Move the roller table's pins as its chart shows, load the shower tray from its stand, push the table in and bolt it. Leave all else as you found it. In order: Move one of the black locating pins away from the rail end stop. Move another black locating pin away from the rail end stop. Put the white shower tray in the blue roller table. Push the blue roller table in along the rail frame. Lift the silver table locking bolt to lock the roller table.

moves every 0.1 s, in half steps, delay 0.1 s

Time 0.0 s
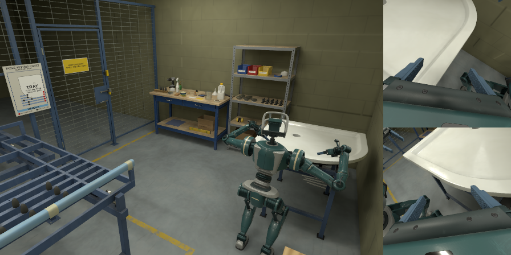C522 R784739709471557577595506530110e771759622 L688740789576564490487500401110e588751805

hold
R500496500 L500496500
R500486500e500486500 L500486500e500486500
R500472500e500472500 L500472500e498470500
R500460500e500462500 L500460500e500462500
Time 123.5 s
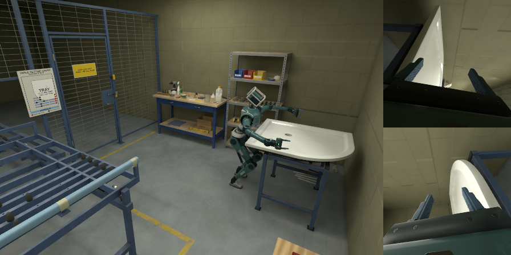C522 R742739743599511501489598482070e647724806 L882739976546511412489402482110e782724999

R506522502500500500524 L502522494
R512542504 L504542488
R514558504500500500529 L504558484
R514568504 L504566484
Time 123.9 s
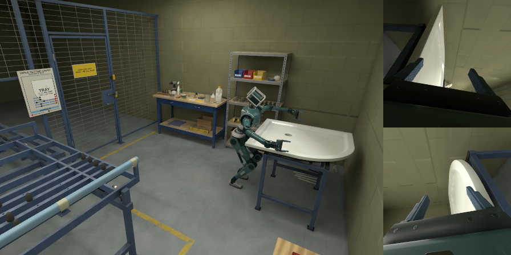C522 R743746744599511501489598482095e648726805 L882746975546511412489402482110e783725999

R514566504 L504564486
R508560502 L502558492
R504552500500502500500 L500552496
R502546500 L500548498
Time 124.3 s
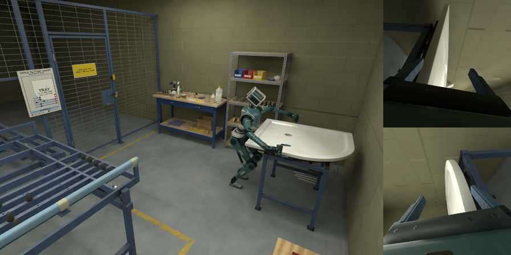C522 R746760744599511501489598483110e652730805 L883759972546511412489402482110e786730999

R502544500 L502546498
R502544500 L502544500
R504542500 L502540496
R512532500 L506532488
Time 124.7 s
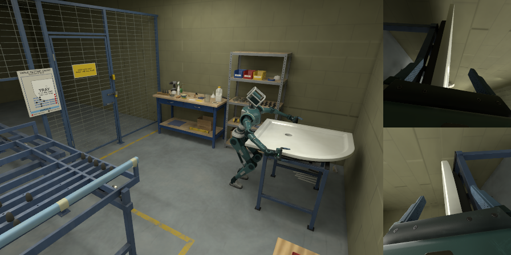C522 R746769744599511501489598483110e655735805 L883769972546511412489402482110e788735999

R524522502 L508522478
R534510504 L512512468
R540504504 L514502462
R542500504 L514500460
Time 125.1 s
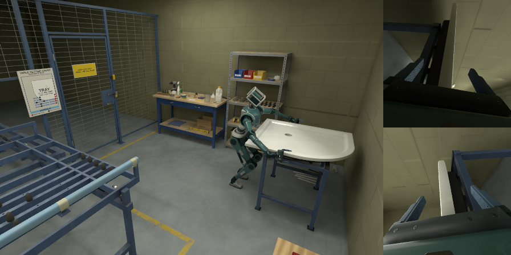C522 R751773745599511501489598483110e661738805 L885773968546511412489402482110e790738999

R540500504 L514500464
R532500502 L512500470
R526500502 L510498476
R516498502 L506500484
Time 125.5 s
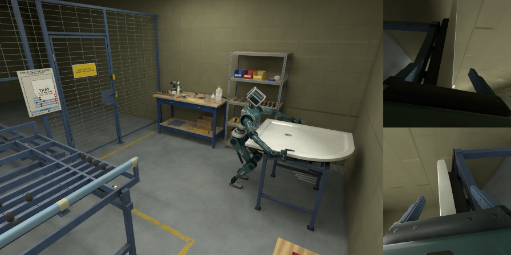C522 R760774746599511501489598483110e667740805 L888773959546511412489402482110e793739999

R510498502 L502500490
R504500500 L502500498
hold
hold
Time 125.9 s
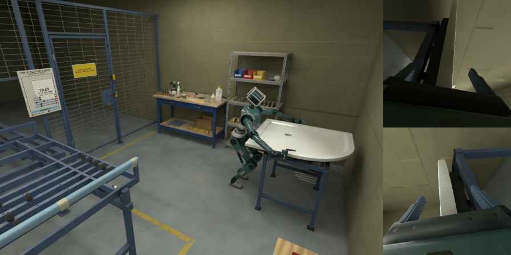C522 R762773746599511501489598483110e669740805 L889773957546511412489402482110e793740999

hold
R500500500500500500460 L500500498500500500460
R500500500500500500460 L500500498500500500460
R500500500500500500460 L500500500500498500460
R500500500500500500460 L500500500500498500460
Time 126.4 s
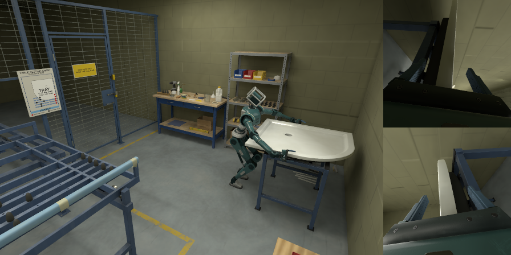C522 R762773746599511501489598483091e669740805 L889773957546511412489402482094e794740999

R500500500500500500460 L500500498500500500460
R500500500500500500460 L500500498500500500460
R500500500500500500460 L500500498500500500460
R500500500500500500460 L500500500500498500460
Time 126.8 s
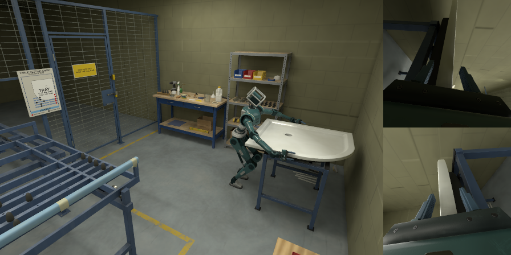C522 R762773746599511501489598483055e669740805 L889773957546511412489402483058e794740999

R500500500500500500460 L500500500502498500460
R500500500500500500460 L500500498502500500460
R498508498500500500465 L500500498500500500464
hold
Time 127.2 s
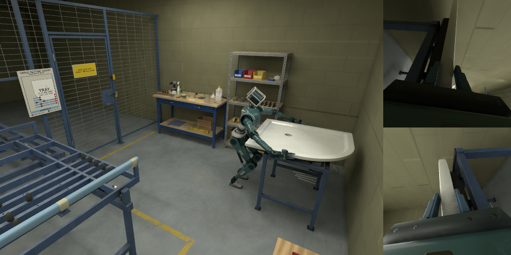C522 R762773746599510501490598483036e669740805 L889773958546511412489402482035e793739999

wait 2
R500506500 L500498498
R500504502 L498496496
R502500504 L498494494
R502496504498500500500 L498488492498500498500
